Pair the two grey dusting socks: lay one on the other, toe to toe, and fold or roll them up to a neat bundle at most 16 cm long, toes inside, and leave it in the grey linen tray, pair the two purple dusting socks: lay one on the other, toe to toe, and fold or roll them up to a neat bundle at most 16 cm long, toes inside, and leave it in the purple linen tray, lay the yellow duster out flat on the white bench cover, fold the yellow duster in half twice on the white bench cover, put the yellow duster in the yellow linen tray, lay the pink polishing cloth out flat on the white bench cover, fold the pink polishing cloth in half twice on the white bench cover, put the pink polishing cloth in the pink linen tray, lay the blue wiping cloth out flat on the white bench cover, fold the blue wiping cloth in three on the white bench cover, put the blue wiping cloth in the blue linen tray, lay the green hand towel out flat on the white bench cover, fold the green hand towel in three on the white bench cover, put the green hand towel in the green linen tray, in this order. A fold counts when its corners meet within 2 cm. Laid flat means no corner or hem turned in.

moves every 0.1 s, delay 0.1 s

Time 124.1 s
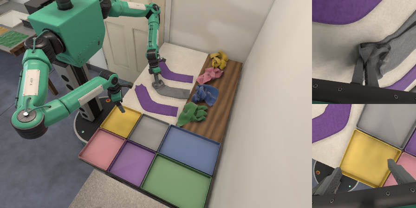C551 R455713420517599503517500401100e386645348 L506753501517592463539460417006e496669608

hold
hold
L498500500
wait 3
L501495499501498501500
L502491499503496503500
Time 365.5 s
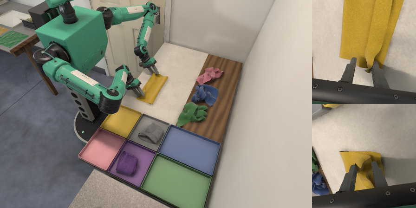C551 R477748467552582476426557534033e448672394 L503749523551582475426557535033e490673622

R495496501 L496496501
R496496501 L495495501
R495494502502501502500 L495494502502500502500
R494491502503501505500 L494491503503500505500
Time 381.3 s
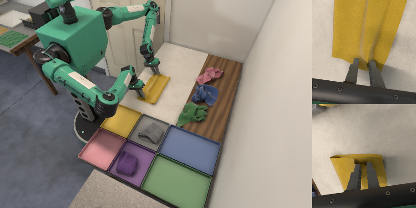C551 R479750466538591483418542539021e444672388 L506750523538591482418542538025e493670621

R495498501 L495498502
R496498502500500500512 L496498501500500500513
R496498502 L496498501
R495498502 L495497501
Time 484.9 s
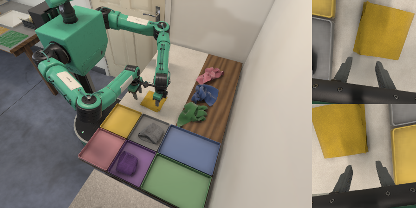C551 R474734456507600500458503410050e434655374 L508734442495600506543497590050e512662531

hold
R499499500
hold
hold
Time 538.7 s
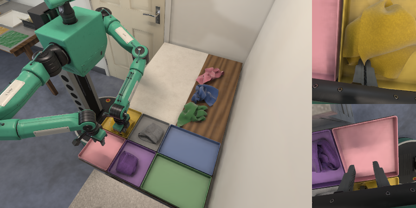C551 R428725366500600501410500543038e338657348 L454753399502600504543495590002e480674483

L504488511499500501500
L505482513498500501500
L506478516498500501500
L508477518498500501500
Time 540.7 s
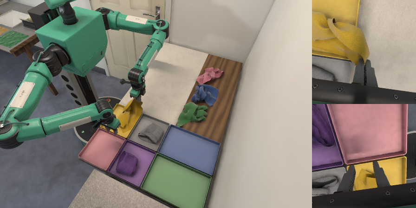C551 R444732387500600501410500543038e364659344 L477731442500600500543500590002e511657526

R511516516
R509515513
R507513510
R505510507
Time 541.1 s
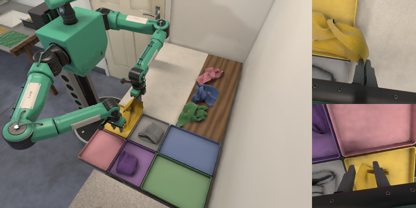C551 R448739393500600501410500543038e372662345 L477731442500600500543500590002e511657526

R503505504
hold
hold
hold
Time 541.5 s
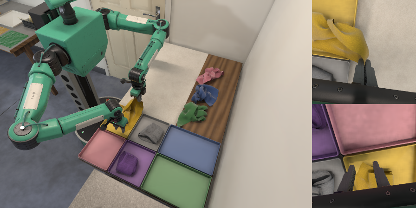C551 R450741394500600501410500543038e374663345 L477731442500600500543500590002e511657526

R501501503500503500503
R503504505500507500496
R504506506500511500500
R505507505500513500500
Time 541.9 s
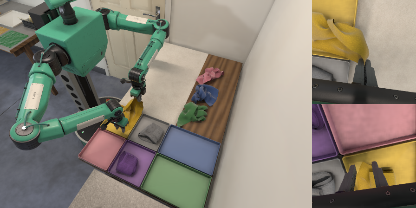C551 R450742395500600501413500549034e375663345 L476731442500600500543500590002e511657526

R505508506500515501500
R506510507500517501500
R506510508500518500500
R506510508501518500497
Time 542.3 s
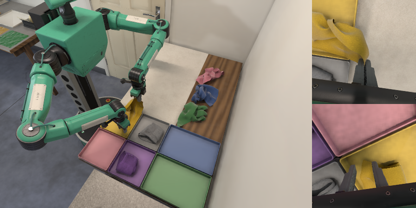C551 R453747397499600501428499570034e380667346 L477731442500600500543500590002e511657526

R506510507501517500507
R506510506500515500500e511504503
R504509505500511500500
R503508505500507500500
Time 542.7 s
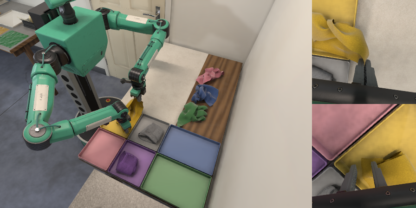C551 R455751399499600502444498583031e382669347 L477731442500600500543500590002e511657526

R502508503
R501506502500501500500
hold
hold
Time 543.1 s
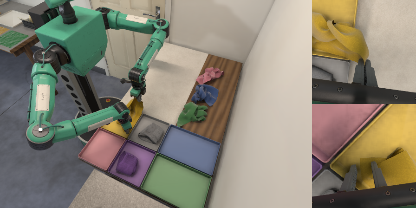C551 R456754400499600503448497585031e384670348 L476731442500600500543500590002e511657526

R500503501
hold
R499503501499500500495
R499503502
R498503503499500500490
R498503504500500500500
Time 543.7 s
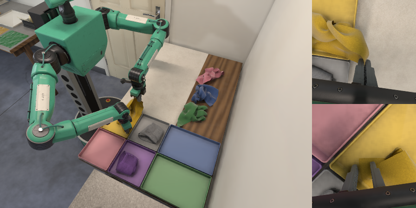C551 R456754401499600503448497585026e385670348 L476731442500600500543500590002e511657526

R497503504500500500493
R497503504
R497503504500500501496
R497504504
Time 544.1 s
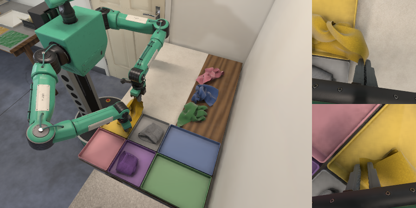C551 R456754402499600503448497585014e385670348 L476731442500600500543500590002e511657526

R497504504501499501495
R497504504
R497504504501500501494
R497503504501500501500
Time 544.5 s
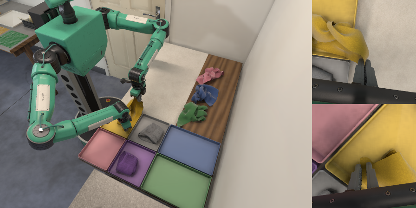C551 R455754402498600504447496585008e385670348 L476731442500600500543500590002e511657526

R497503503502500501495
R497503503
hold
R498503502500499501500
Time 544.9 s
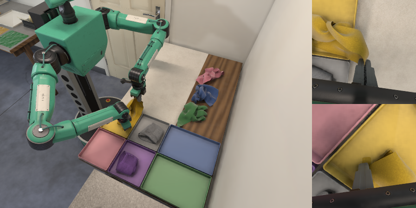C551 R455754403498600506448493585000e384671348 L477731442500600500543500590002e511657526

hold
hold
R498501501
R499499501499500500514
R499496500499500500510
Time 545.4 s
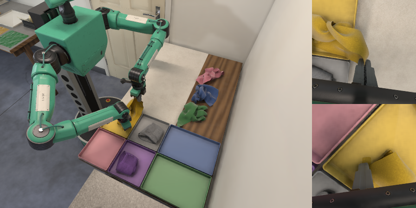C551 R455754403497600506447493585000e384671348 L476731442500600500543500590002e511657526

R500493498498500499518
R502492496
R503493496499500499513
R503496496499500500500
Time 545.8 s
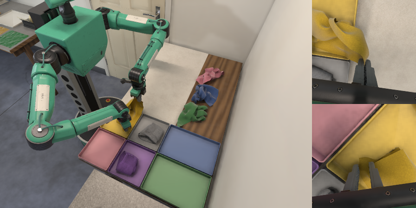C551 R455751402498600504448495585031e384669348 L476731442500600500543500590002e511657526

R502498496
R501498498499500500500
hold
hold
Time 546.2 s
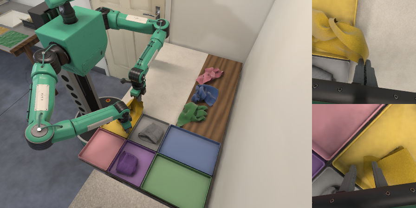C551 R456751400498600503448496585033e384669348 L477731442500600500543500590002e511657526

hold
R499501503500502500500
R498503504501504500500
R498505505501506500500
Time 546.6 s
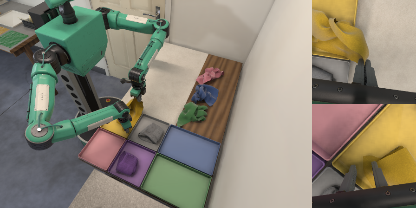C551 R456751401498600503449496586033e384669348 L477731442500600500543500590002e511657526

R498506505501507501500
R498507504500505501500
R499506503500503500500
hold
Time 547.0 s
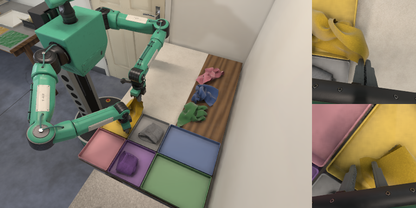C551 R456754402498600504456495590033e384671348 L477731442500600500543500590002e511657526

hold
hold
R499503503501500500495
R498502504501500501490
R497502504502499501500
